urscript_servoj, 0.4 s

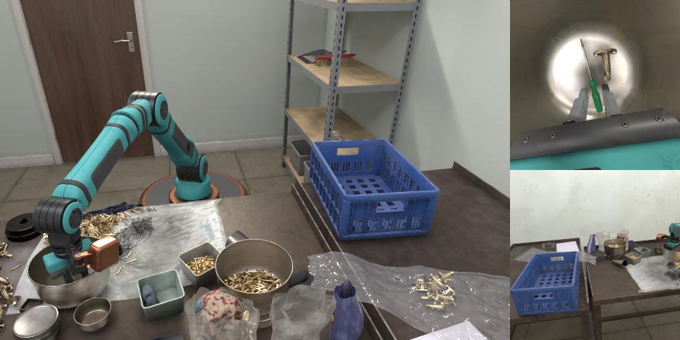R joints 20 38 65 0 77 -50, 949 -328 779, 0 0 -100, -50 87 0, 26. Camera 1737 -24 1511, -86 18 -47, 20 98 1
servoj([0.3536, 0.6553, 1.1343, -0.0016, 1.3487, -0.8777])
rq_move(195)

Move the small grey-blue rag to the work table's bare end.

servoj([0.3534, 0.6532, 1.1118, -0.0009, 1.3748, -0.8777])
rq_move(188)
